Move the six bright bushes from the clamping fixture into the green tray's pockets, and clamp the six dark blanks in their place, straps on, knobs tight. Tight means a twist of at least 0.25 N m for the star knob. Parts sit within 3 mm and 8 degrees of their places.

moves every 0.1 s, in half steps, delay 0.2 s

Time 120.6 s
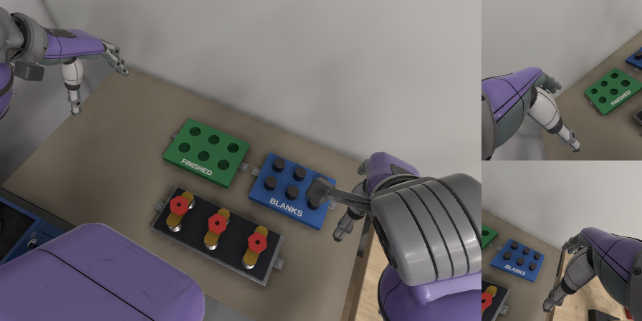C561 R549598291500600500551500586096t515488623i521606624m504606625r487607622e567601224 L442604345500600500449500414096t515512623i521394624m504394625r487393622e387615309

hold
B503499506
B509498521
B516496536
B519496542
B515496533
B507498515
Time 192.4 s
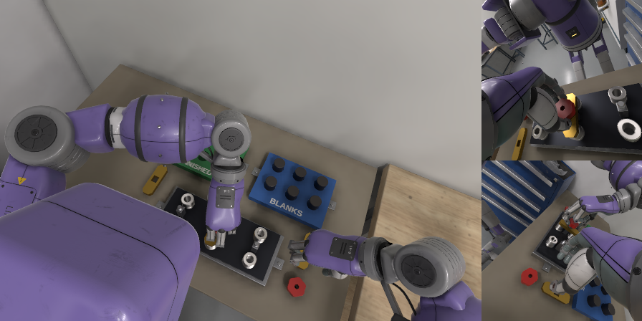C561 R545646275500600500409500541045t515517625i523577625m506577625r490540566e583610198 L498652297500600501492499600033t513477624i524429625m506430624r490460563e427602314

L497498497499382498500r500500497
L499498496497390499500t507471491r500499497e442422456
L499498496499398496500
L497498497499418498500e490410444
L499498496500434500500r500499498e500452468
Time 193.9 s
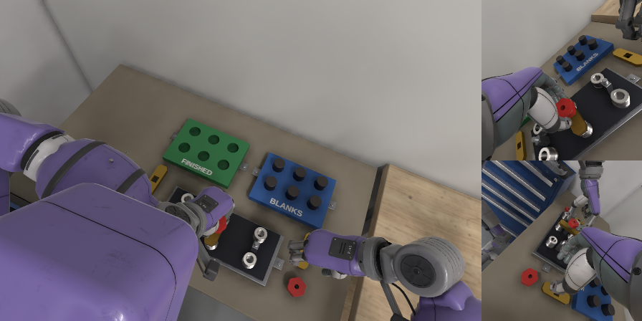C561 R545646275500600500409500541045t515517625i523577625m506577625r490540566e583610198 L497652297499600499455499411032t514477624i523429625m506431625r490458556e420583307

L504500499502466499500t500501500i500499500m500499500r500501500
Li500499500r500501500
Lt501502500i500498500m500499500
Lt501502500i500498500m500498500
Lt501505500i500495500m500495500r500500501
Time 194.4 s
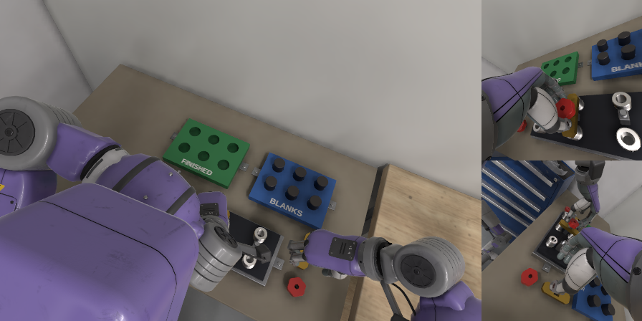C561 R545646275500600500409500541045t515517625i523577625m506577625r490540566e583610198 L497652297500600500511500401036t513479624i524427625m506429625r490458556e435586306

Lt501507500i500493500m501491500r500501505
L500498500500498500500i500496500m500493500r500501505
L500500500500526500500t501503500m500497500r500501506
L500500500500574500500r500501505
L498500501500610500500e396524526
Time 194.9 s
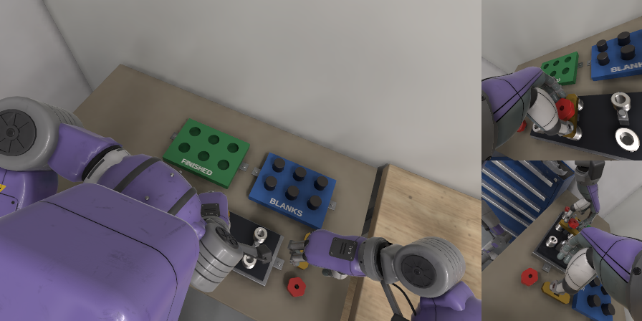C561 R545646275500600500409500541045t515517625i523577625m506577625r490540566e583610198 L497652297500600500512500401050t514486624i524420625m506420625r490459560e436586306

L497500499500620500500r500500502
L497500499500620500500r500500501
L500500500499612498500e399550510
L498500501499606498500
L499498503499600498500
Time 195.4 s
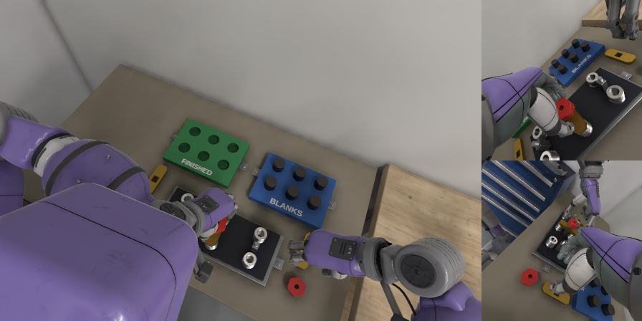C561 R545646275500600500409500541045t515517625i523577625m506577625r490540566e583610198 L497652296499600500429499429051t515487624i524421625m506420625r490460565e412595312

L501498502497596499500
L503498501497594499500e504566516
L503500501499598498500e525576520
L501502502500604500500
L501500502500612500500
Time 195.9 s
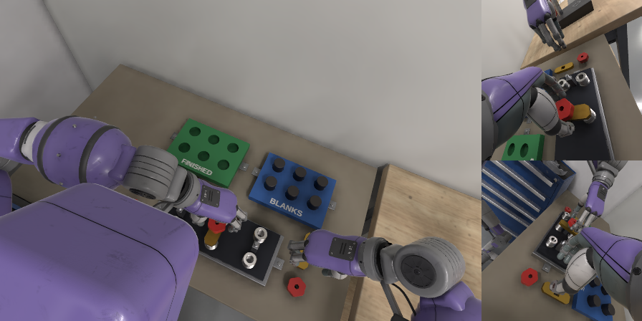C561 R545646275500600500409500541045t515517625i523577625m506577625r490540566e583610198 L497651296499600501401499514051t515487624i524421625m506420625r490460566e401608314

L502500499498618501500
L502502499498620501500e603520504
L500502500501624502500
L500500500501624502500e617494486
L501500497501624502500e607458477
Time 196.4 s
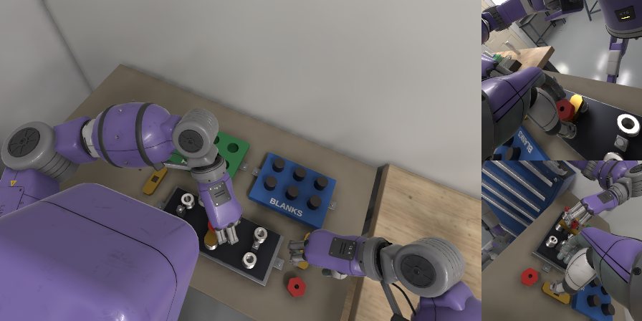C561 R545646275500600500409500541045t515517625i523577625m506577625r490540566e583610198 L497652297501600500461501592051t515487624i524421625m506420625r490460566e420620318

Re500500500 L502500499503622501500e589422469
L500500500503606503500t500496500i500504500m500504500e570412464
L498498501503564503500t500490500i500510500m500510500e537442474
L499498503503512501500t500488500i500512500m500512500e506466489
L499502503502446499500t500489500i500510500m500511500e468478506
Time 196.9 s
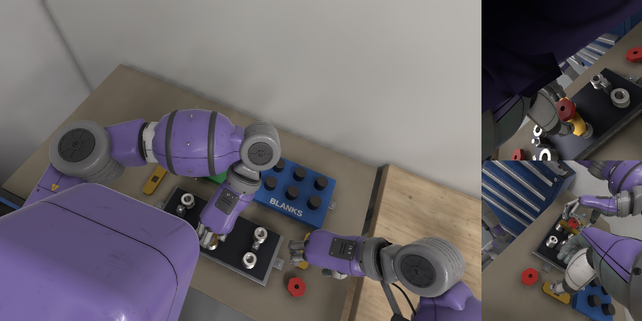C561 R545647275500600500409500541045t515517625i523577625m506577625r490540566e583610198 L497652297501600499563500577050t515486624i524421625m506421625r490460566e444608312

L499500503502400499500t501500500i500502500m500501500
L499500503500382500500t503489497i498507498m500506497r500500499
L499502503500376500500t505477494i498512497m500511495r500500497e394498521
L501500502500374500500t504470491i498515495m499514494
L498500501500376500500r500500497e387474498
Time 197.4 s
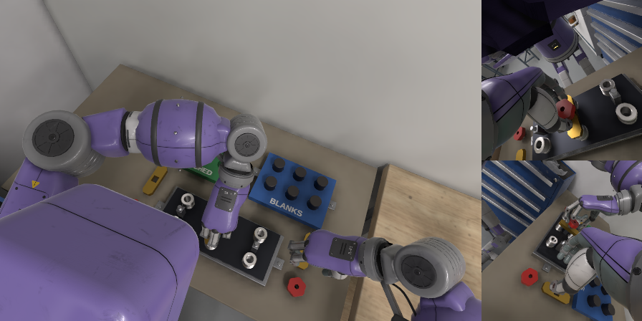C561 R545646275500600500409500541045t515517625i523577625m506577625r490540566e583610198 L497652297500600501520499598035t514480624i524430626m506430626r490460566e434603313

L498500501499376498500t504470491i498517495m499515495r500500497e390458483
L498498501499380498500t505471491m500515495
L500498500499388498500r500500497e434426459
L500500500499398498500
L497498499499412498500r500499497
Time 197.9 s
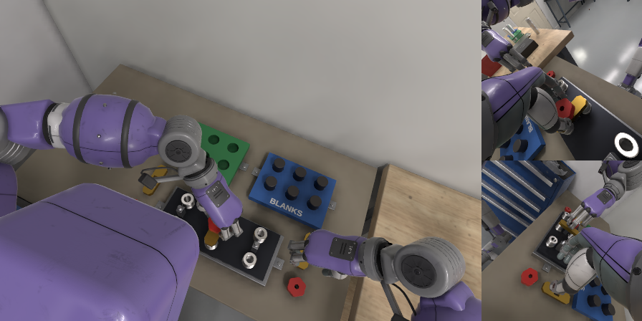C561 R545646275500600500409500541045t515517625i523577625m506577625r490540566e583610198 L497652297499600501420498560032t513478624i525430625m505431625r490460561e408595311

L497500499499428498500e497434456
L499500498499440498500e499474481
L499500496500442500500t506471491r500499499e502492495
L499500496500434500500e513494499
L499500496502422499500e525504509
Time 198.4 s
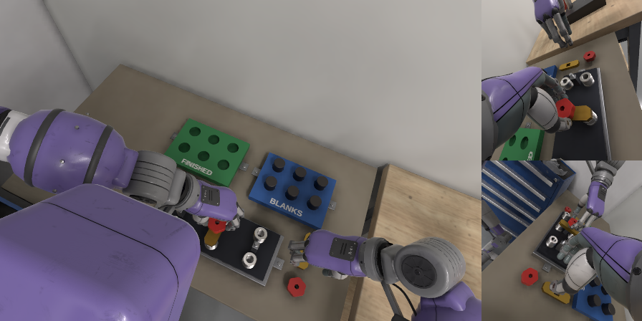C561 R545646275500600500409500541045t515517625i523577625m506577625r490540566e583610198 L497652297500600500401500489032t513478624i525430625m506431625r490459557e404577301

L499500498502416499500r500499499e542518520
L499500498500404500500e568532529
L499500498500388500500e598546534
L501500497502380499500e617552529
L501500497502378499500t505473492i497516496m500513495
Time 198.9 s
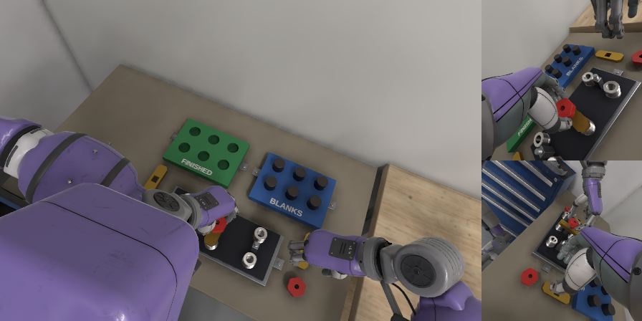C561 R545646275500600500409500541045t515517625i523577625m506577625r490540566e583610198 L497652297499600500433499426032t515478624i525430625m506431625r490457556e413580304

L501498497502410499500t502488497i498507498m500506498
L503498497503458501500t499500500i500499500m500499500
Lt500501500m500499500
L502500499t501502500i500499500m500499500
Lt501502500i500498500m500499500
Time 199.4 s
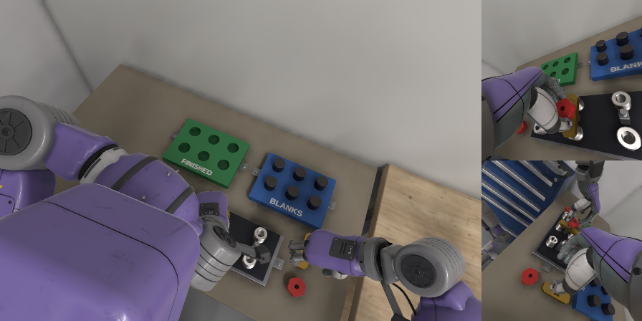C561 R545646275500600500409500541045t515517625i523577625m506577625r490540566e583610198 L497651297500600500510500401034t514479624i525429625m506430625r490457556e435586306

Lt501504500i500497500m500497500
Lt500507500i499492500m500491500r500502504
Lt500505500i499494500r500503506
L500500500500518500500m500495500r500502508
L500500500499564498500m500499500
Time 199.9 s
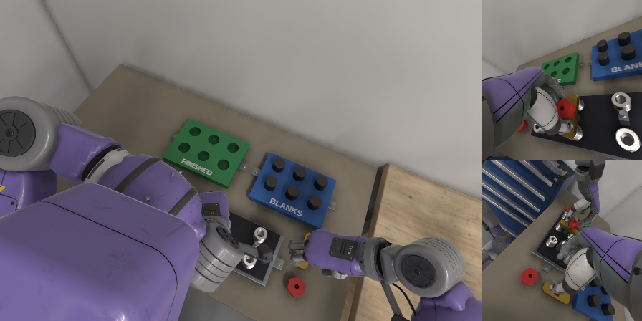C561 R545646275500600500409500541045t515517625i523577625m506577625r490540566e583610198 L497651297499600500511500401044t515484624i525424626m506425626r490458557e436586306

L498500501497602499500r500500504
L496500501500618500500e384538527
L498500501500620500500i499500500
L499500498500614500500e393548512
L500500500499608498500
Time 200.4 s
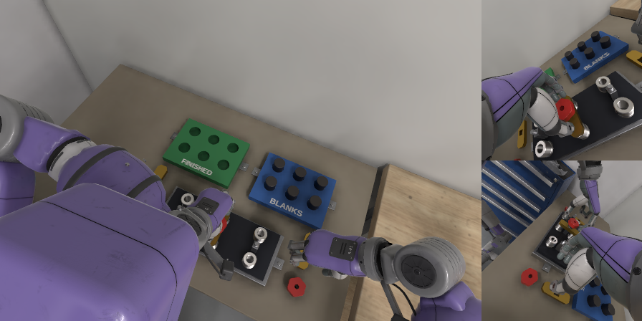C561 R545646275500600500409500541045t515517625i523577625m506577625r490540566e583610198 L497651297499600500450500413051t515487624i524420626m506420626r490460565e419591311

L500500500499602498500
L501500502499596498500
L501500502497596499500e494558513
L501500502497596499500e518574519
L501502502498602501500
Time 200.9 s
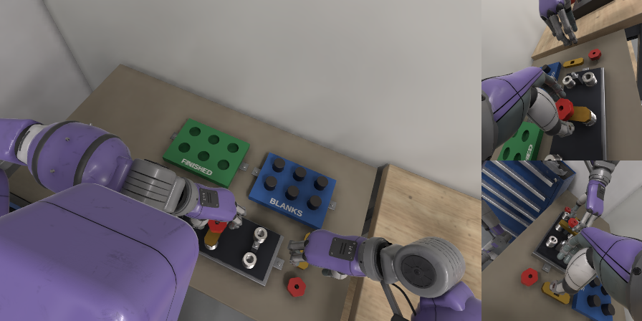C561 R545646275500600500409500541045t515517625i523577625m506577625r490540566e583610198 L497652297499600501400499494051t515487624i523420625m506420626r490460566e400604313

L500502500500610500500
L502498499500618500500
L502500499498622501500e605518505
L502502499499622503500
L502502499501620502500
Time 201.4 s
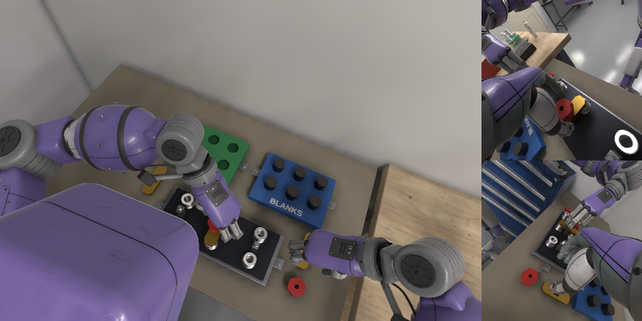C561 R545646275500600500409500541045t515517625i523577625m506577625r490540566e583610198 L497651297500600501438500579051t515487624i523420625m506420626r490460566e413619317

L501500497503624501500e606470479
L500498500503622501500e592428472
L500498500503614503500t500497500i500503500m500503500e576412463
L500498500503572503500t500491500i500508500m500509500e545434471
L499498503503522501500t500488500i500512500m500513500e514460486
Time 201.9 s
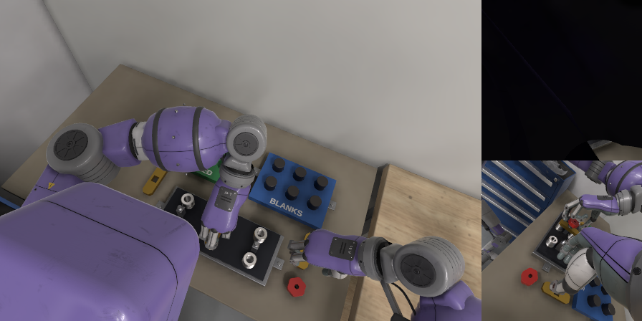C561 R545646275500600500409500541045t515517625i523577625m506577625r490540566e583610198 L497652297501600499545500589051t515487624i523420625m506420626r490460566e441613314

L499500503502458499500t500489500i500512500m500512500e471474503
L498500501503406501500t501502500i500501500m500506500
L498500501501384502500t503491498i499505498m500504497r500500499
L499500503500380500500t504478495i499510497m500509496r500500497e399498521
L499500503499376498500t505468490i499514496m500513494e384486512
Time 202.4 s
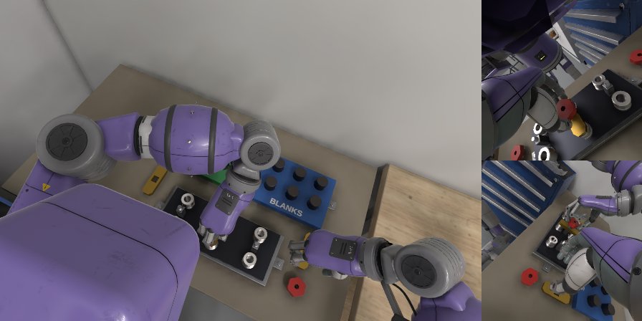C561 R545646275500600500409500541045t515517625i523577625m506577625r490540566e583610198 L497651297500600501543499590035t513480625i524429626m506431627r490460566e440603312

L498498501499374498500t505470491r500500497e383472499
L498498501499376498500t505470490i498516496m499515494r500500497
L497498499499378498500e405448473
L497498499499388498500r500499497
L499498498499396498500e460406447
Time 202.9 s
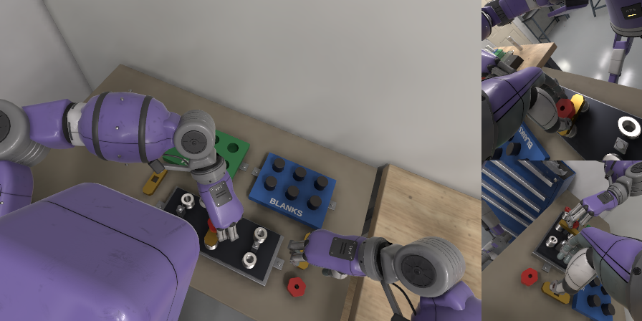C561 R545646275500600500409500541045t515517625i523577625m506577625r490540566e583610198 L498652297499600501438499578032t513478624i525430625m506431625r490460561e413598313

L499498498499410498500t506471491r500499497
L499498496499426498500e497430454
L499498496500438500500e498472479
L499498496500442500500r500499499e501490493
L499498496500436500500e512492497
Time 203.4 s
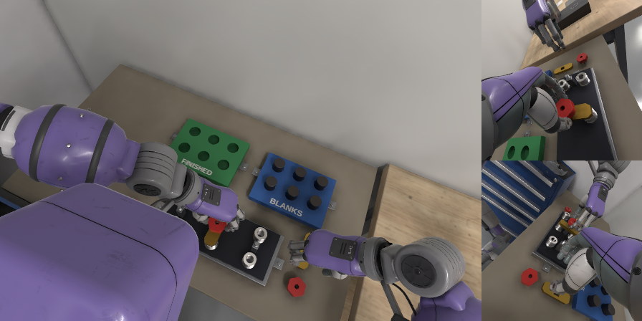C561 R545646275500600500409500541045t515517625i523577625m506577625r490540566e583610198 L497651297500600500400500502032t513478624i524430625m505431625r490459557e404578301

L500498496500424500500e524502507
L500500496502416499500e539512517
L500500496502406499500e562526527
L501500497502392499500e594540531
L501500497502380499500e616554531
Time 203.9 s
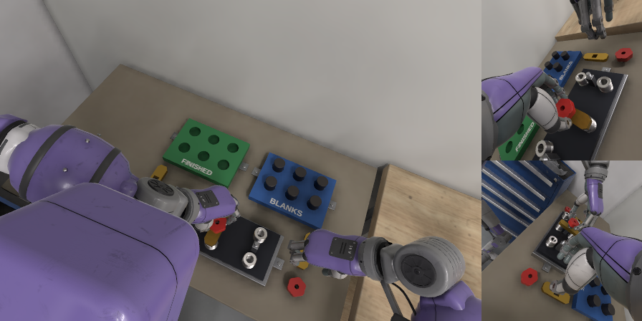C561 R545646275500600500409500541045t515517625i523577625m506577625r490540566e583610198 L497651297499600500418499442032t514477624i524430626m505431625r490458556e408578302

L503500497500378500500
L503500497502400499500t503485497i498509498m500507498
L503498497503448501500t499500500i500500501m500500501
L501498497502482499500t500501500i500499500m500499500
Lt501501500i500499500m500499500
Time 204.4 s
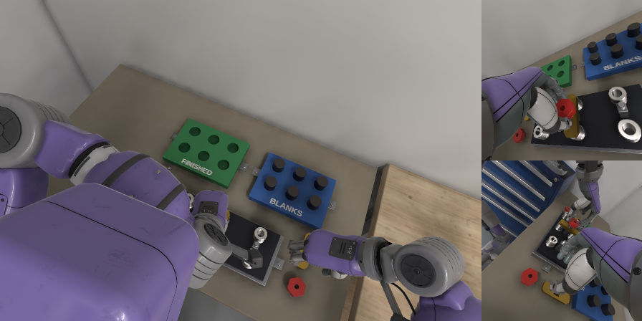C561 R545646275500600500409500541045t515517625i523577625m506577625r490540566e583610198 L497651297500600500504500400032t514478624i524430626m505431625r490458556e433585306

L502500499500500500500t501502500i500498499m500499499
L502500499t501502500i500498500m500498500
Lt501507500i500493500m500492500r500501504
Lm501490499r500501505
L500500500500510500500i499495499m501494499r500502506
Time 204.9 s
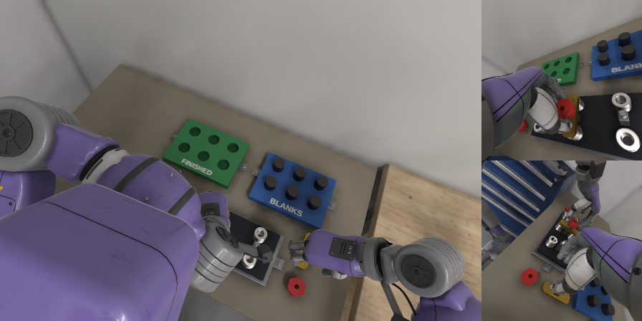C561 R545646275500600500409500541045t515517625i523577625m506577625r490540566e583610198 L497651297500600500511500401039t514481624i525426626m505428626r490458556e436585305

L500500500500554500500t500501500m501499500r500501505
L500500500500596500500i499500500r500500504
L498500501500616500500r500500503
L498500501499620498500e380550524
L498500501499614498500
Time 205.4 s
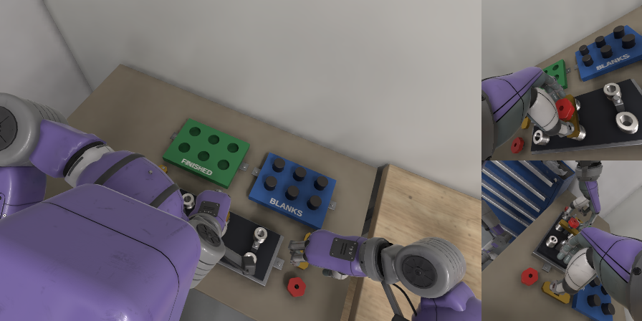C561 R545646275500600500409500541045t515517625i523577625m506577625r490540566e583610198 L498651297499600500475500403051t515487624i524420625m506420625r490460564e427588309

L500500500500608500500
L501500502499602498500e435546504
L499500503499596498500
L499500503499592498500e489556511
L501500502497596499500e512576519
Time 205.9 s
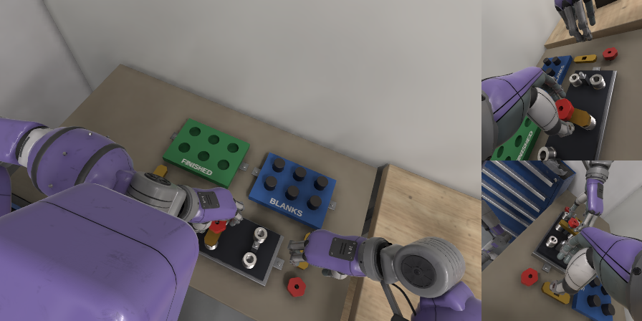C561 R545646275500600500409500541045t515517625i523577625m506577625r490540566e583610198 L497651296499600501404499472051t514486624i523420626m506420625r490460566e402601312

L501500504498598501500
L501502502500608500500
L502500499500614500500
L502500499498620501500
L502500499500618500500t501498500i500502500m500502500e608510500
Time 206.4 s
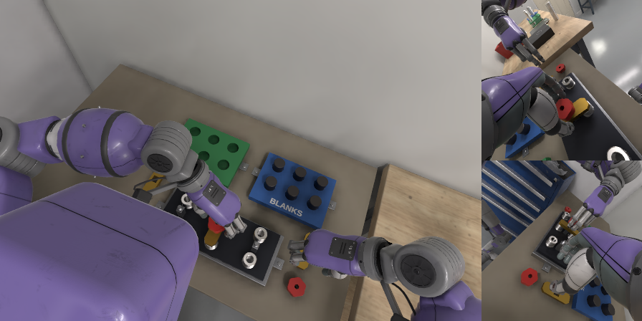C561 R545646275500600500409500541045t515517625i523577625m506577625r490540566e583610198 L497651297500600501419499558051t514486624i523420626m506420625r490460566e407616316

L500500500501586502500t501493500i500507500m500508500
L500500500501536502500t500488500i500512500m500512500
L498500501501470502500t500489500i500512500m500512500
L498500501503414501500t500502500i500506500m500506500e420494504
L498502501503386501500t502492498i499504498m500504498r500500499
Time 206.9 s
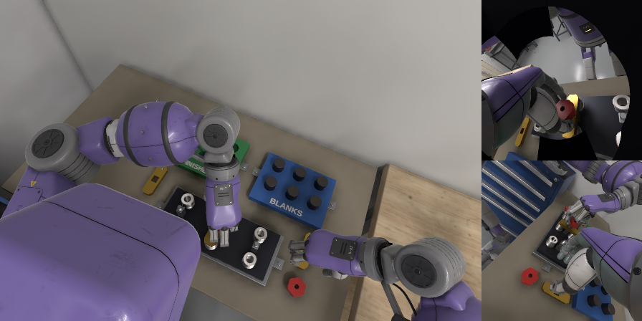C561 R545646275500600500409500541045t515517625i523577625m506577625r490540566e583610198 L497651297501600499486501599038t515481624i523427626m506428626r490460566e427620317

L498502501500378500500t504480495i499509497m500509496r500500497e396474492
L499500503499386498500t504469491i498513496m499514494
L499500503499396498500i498514496m499515494r500500497e437446482
L500500500499400498500t503471491i498515496m499517494r500500497
L500500500502402499500
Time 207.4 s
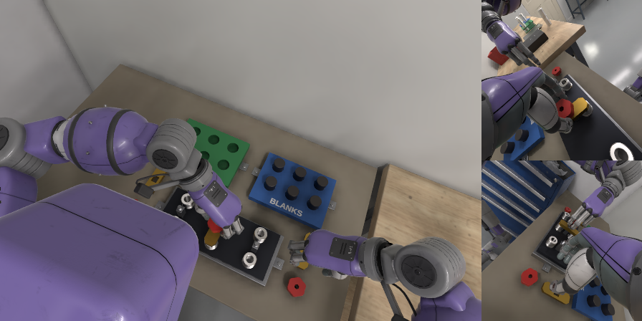C561 R545646275500600500409500541045t515517625i523577625m506577625r490540566e583610198 L497651297499600501413499548033t515478624i524431625m506429626r490460563e406615316

L500500500500402500500r500500497
L498500501500400500500i498515496e530438488
L498500501502400499500r500499497
L500500500502396499500
L500500500502388499500e602446485
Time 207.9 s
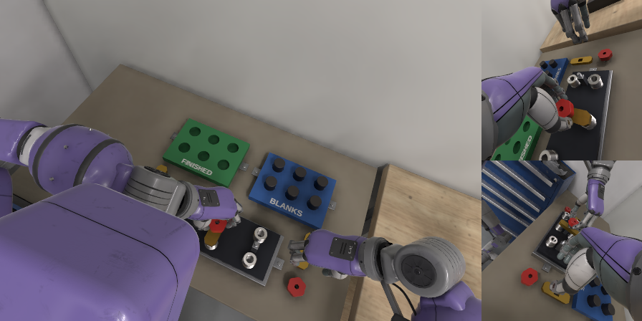C561 R545646275500600500409500541045t515517625i523577625m506577625r490540566e583610198 L498651297499600499408499461032t515477624i524431625m506429626r490460559e403600313

L497498499502382499500r500499499
L497496499503380501500e617456469
L497496499503400501500
L499496498503446501500t501472491r500499499
L499498498501482502500
